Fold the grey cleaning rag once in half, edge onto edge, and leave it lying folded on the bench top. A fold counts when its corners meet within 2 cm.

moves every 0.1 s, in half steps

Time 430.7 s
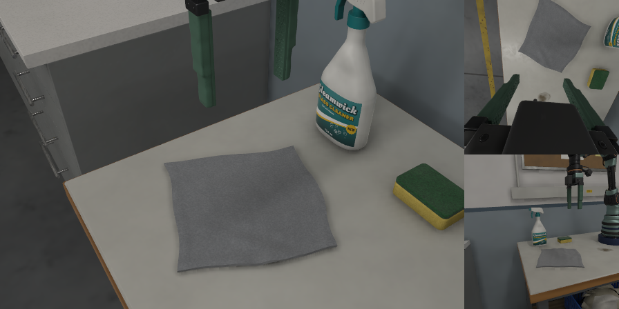C541 R498570354500600500585500553080

R500500500500500500460
R508510509500502500460
R523528523500508500460
R537546538500512500460
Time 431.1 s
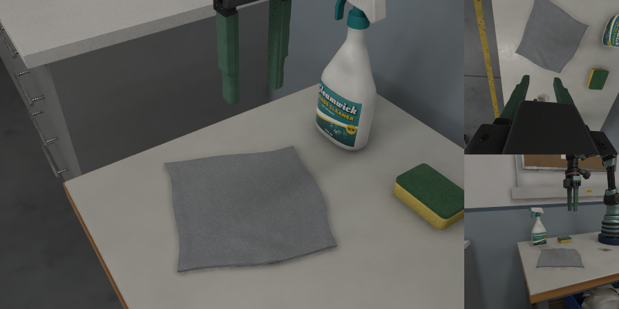C541 R501573357500600500587500550040

R544556544500514500486
R546566548500514500500
R550574550500516500500
R550580550500518500500
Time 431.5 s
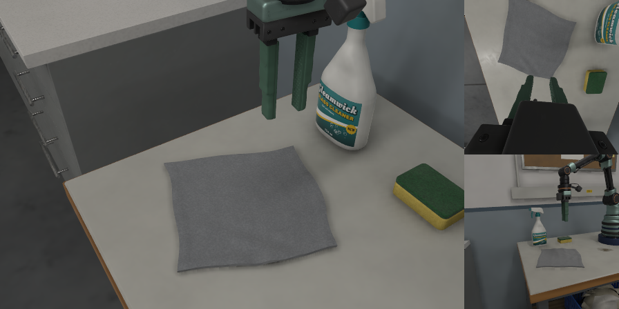C541 R511587367500600500592500540030

R548584549500518500500
R545588547500518500500
R541588542502518501500
R538588536502518501500
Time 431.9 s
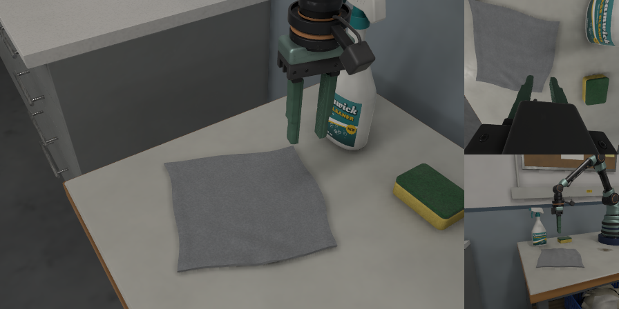C541 R520606376500600500596500528030

R531584531502516501500
R525578527500514500500
R519568522500512500500
R512546514502508501500
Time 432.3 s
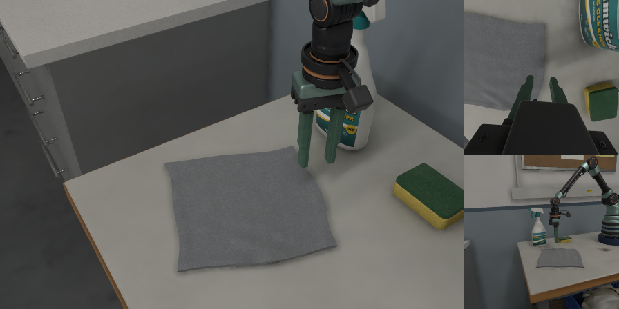C541 R525621381500600500598500518030

R505520506502504501500
R502504501
hold
hold
R500512500
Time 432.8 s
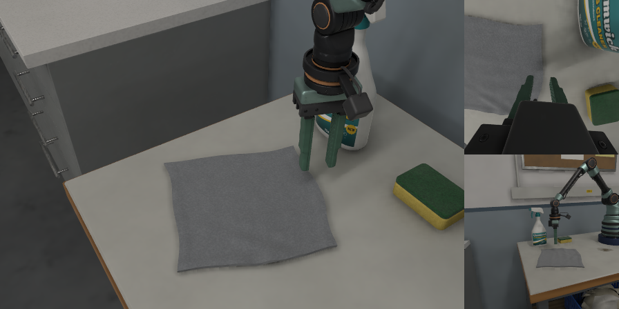C541 R525623382500600500598500517030

R497534500
R497544500
R497540500
R499530502
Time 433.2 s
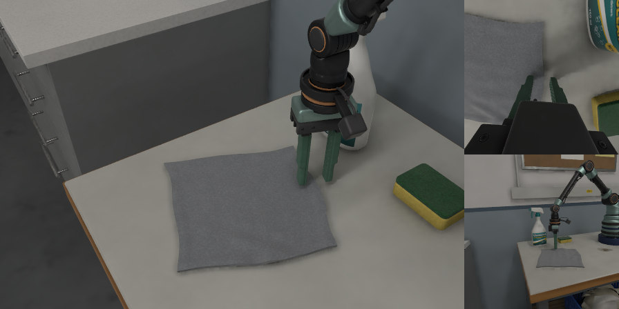C541 R525631382500600500598500517030

R500520500
R500512500
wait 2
R498504499500500500496
R496504499
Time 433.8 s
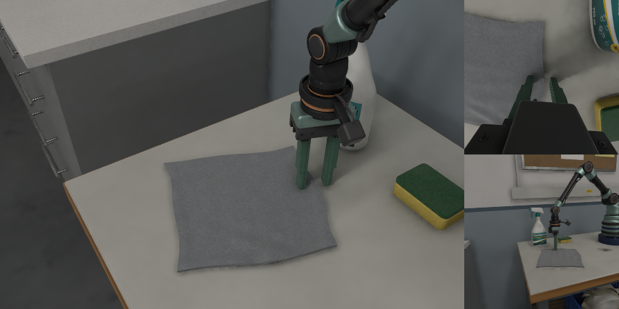C541 R525633382500600500598500518029

R494504498
R492504497498500499496
R492504497
R492504497500498500496
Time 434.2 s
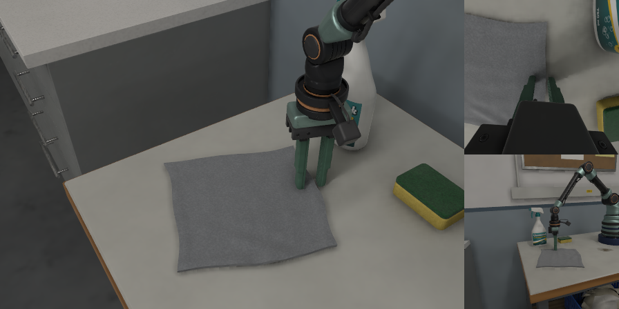C541 R523633382500600500598500517022

R492504497
R494504498500500500496
hold
R498504499498500499496
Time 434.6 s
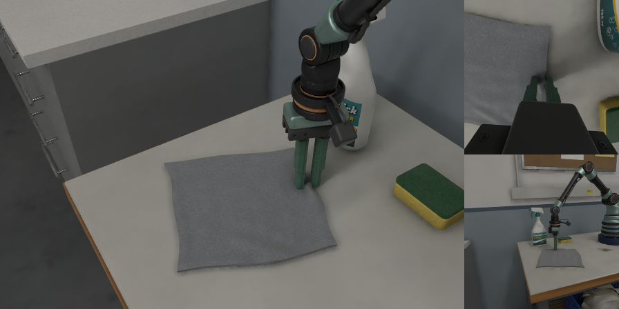C541 R522633382500600500598500518014

hold
R501504498500500500497
hold
R501504498500500500497
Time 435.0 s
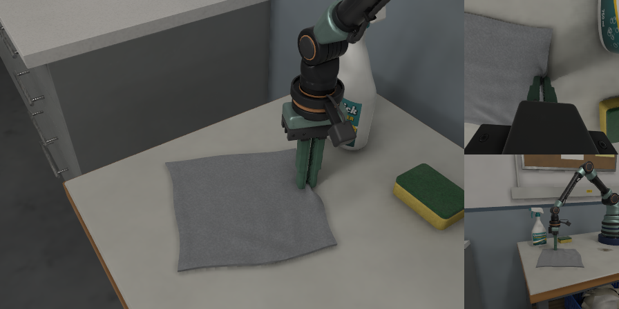C541 R522633382500600500598500518006

R500502497
R484486495
R466468492
R446460492
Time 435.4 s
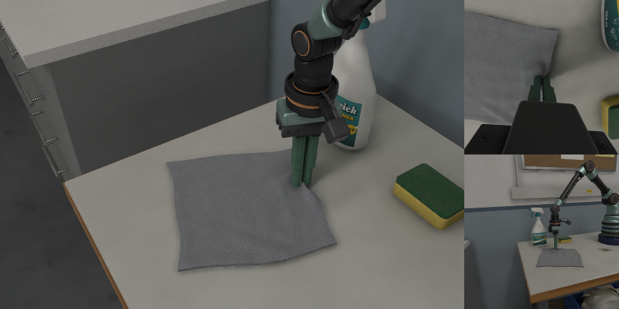C541 R519630381500600500598500518004

R434466488500500500506
R423478486
R418488485
R414494485
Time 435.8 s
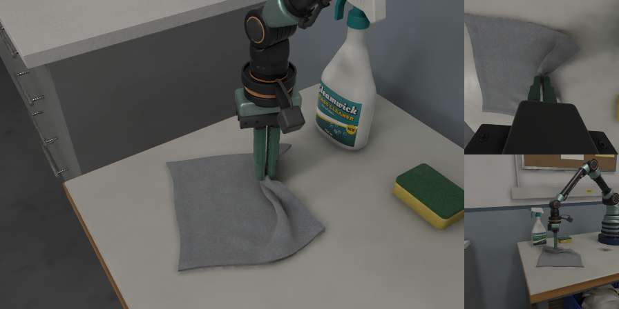C541 R504624378500600500598500518005

R409498484
R411502485
R415506486
R420512487
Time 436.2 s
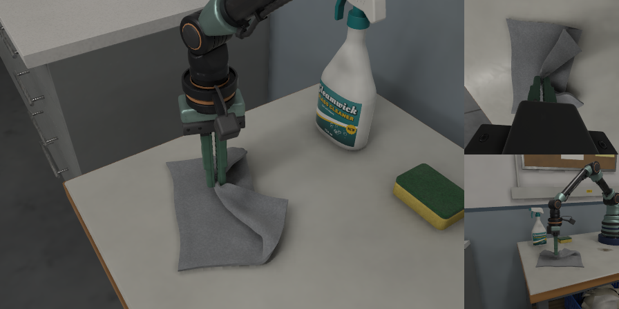C541 R485625375500600500598500518005

R427516487
R440522490
R453524492
R474516495
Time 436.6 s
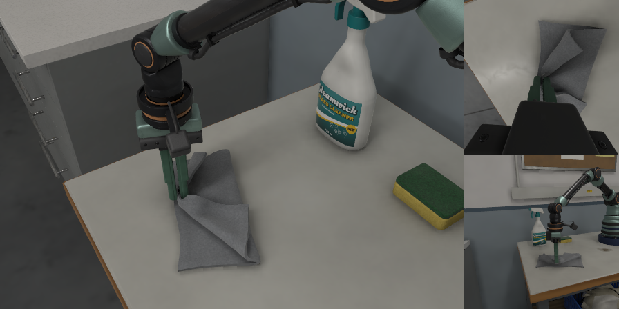C541 R473629372500600500598500518005

hold
R499500502
hold
hold
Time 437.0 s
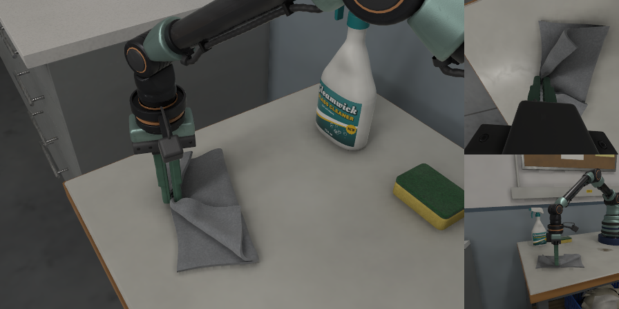C541 R471630372500600500598500518005

hold
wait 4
R500498500500500500540
hold
R500492500
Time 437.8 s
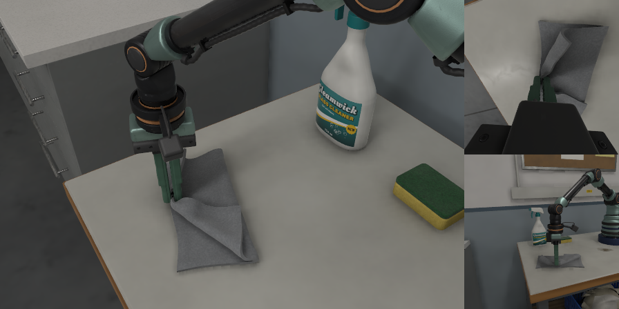C541 R471629372500600500598500518005

R500484500
R500466497
R499448492
R501428478
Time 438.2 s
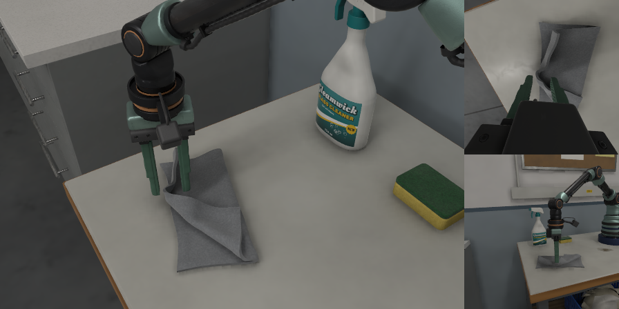C541 R471623371500600500598500518044

R502414464
R503406450
R503410440
R505420441
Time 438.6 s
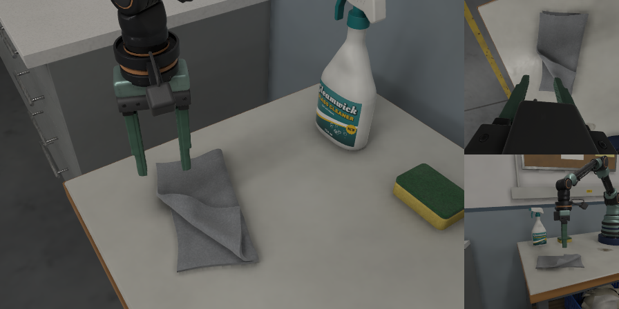C541 R472604362499600500598501518045

R503436450
R503464470
R501488488
hold
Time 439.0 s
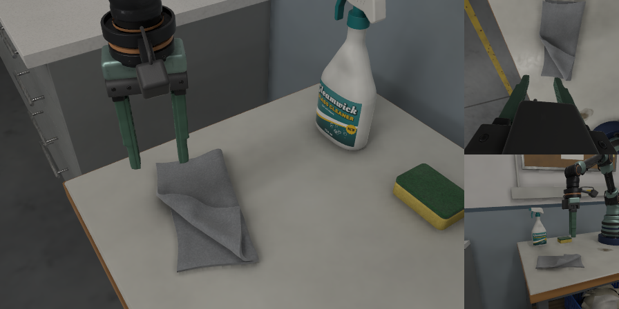C541 R472596355500600500598500518045

hold
R516520525500500500460
R532540550500500500460
R542560567500500500460
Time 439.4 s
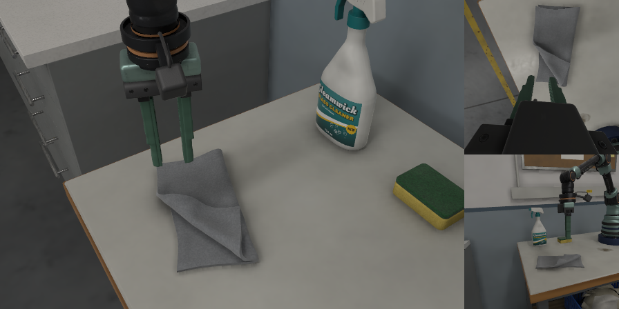C541 R477601361500600500598500518011

R543572568500500500474
R542586564
R536592552
R523590533
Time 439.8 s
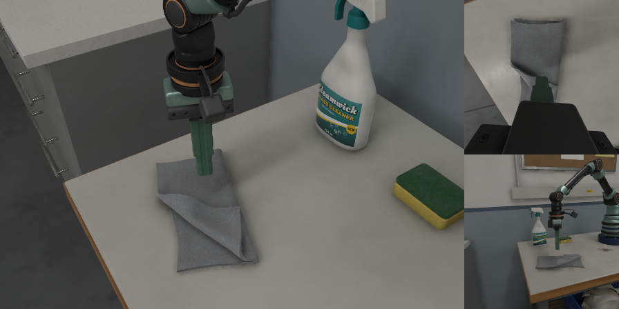C541 R485619373500600500598500518000

R512580514
R504558501
R501532496
R495512484
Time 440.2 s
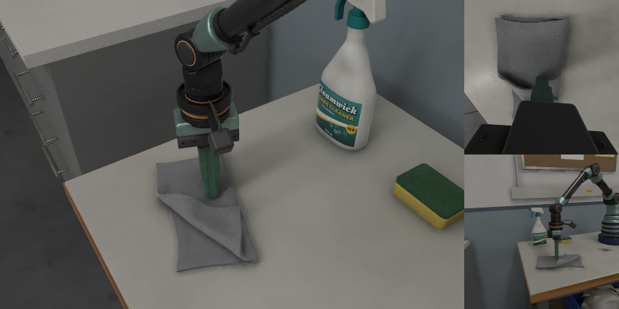C541 R485629374500600500598500518000

R492502474
R490498467
R489498464
R491500463
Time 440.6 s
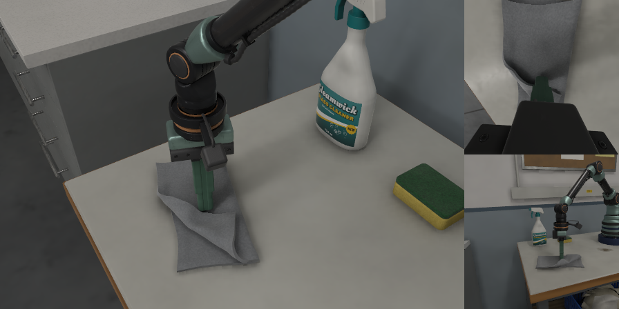C541 R483629367500600500598500518000

R491498463
R491498463
R491498463
R489498464
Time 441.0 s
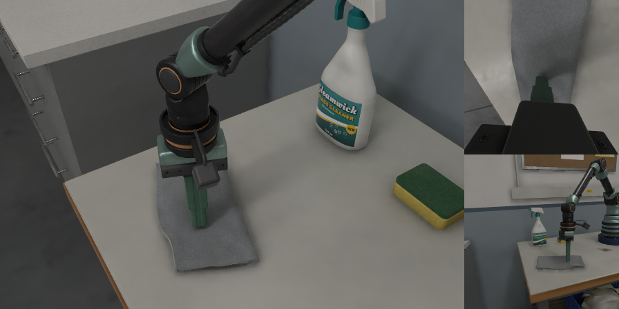C541 R481629359500600500598500518000

R491498463
R491496463
R491494463
R492482471
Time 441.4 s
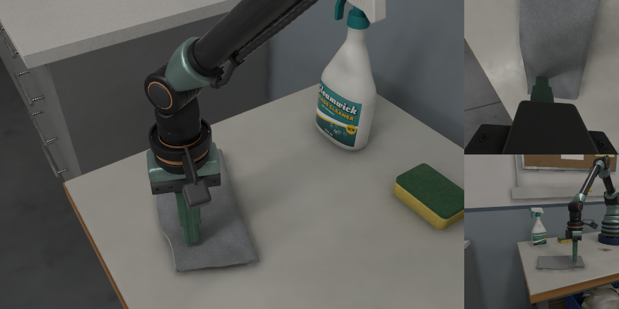C541 R479628351500600500598500518000

R493474480
R497480490
R501492496
hold
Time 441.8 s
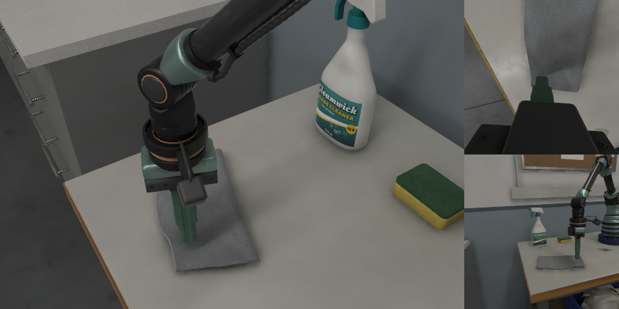C541 R479624349500600500598500518000

hold
R499470502500500500540
R498436503500500500540
R496414509500500500540
R493408512498500499540
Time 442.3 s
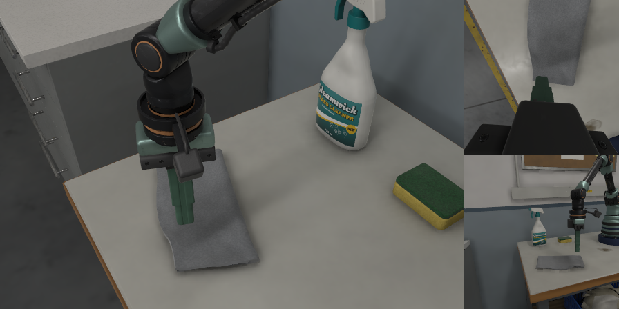C541 R478614350500600500598500518000

R491406518500500500540
R489408522500500500540
R490420523500500500540
R491438518498500499531
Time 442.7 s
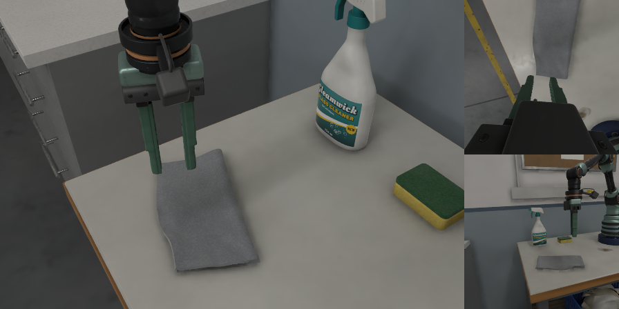C541 R476595354500600500598500518040

R494464511
R498488503500500500500
hold
R500500500
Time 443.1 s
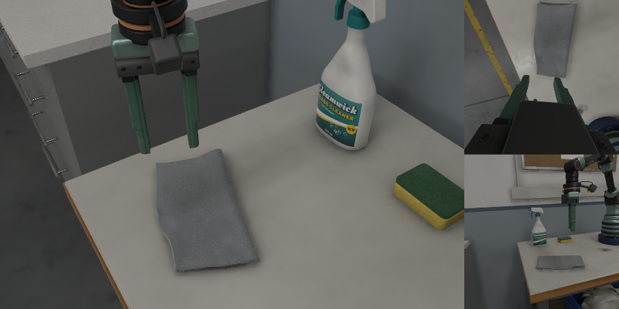C541 R476590356500600500598500518044

hold
hold
hold
hold
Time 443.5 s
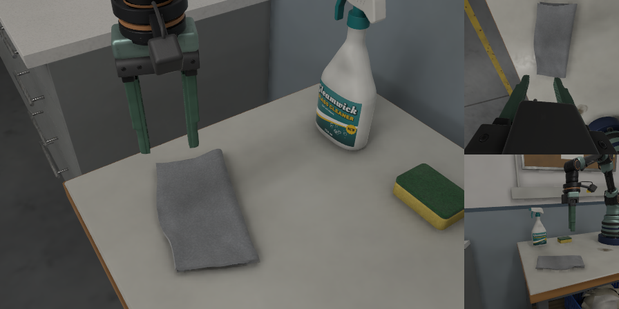C541 R476590356500600500598500518044

hold
hold
hold
hold
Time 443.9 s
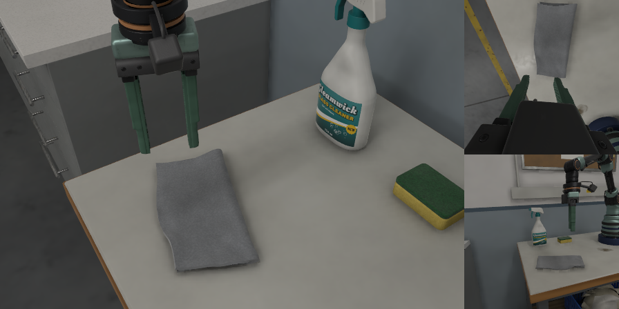C541 R476590356500600500598500518044

done
